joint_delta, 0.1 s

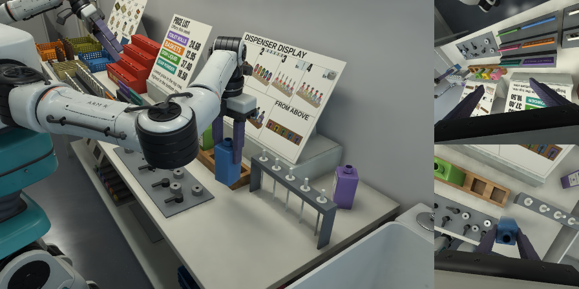R joints 84 79 -76 104 -89 99 26, 405 -437 976, 0 0 -100, -3 -100 0, 50. L joints 91 55 -73 92 -68 74 -164, 540 174 1090, 21 -60 -77, 41 77 -48, 128. Torso joints 367. Base. Camera -178 -895 1445, 66 55 -51, 64 -77 0

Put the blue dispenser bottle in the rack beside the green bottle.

R499474504494497505435490 B500500500
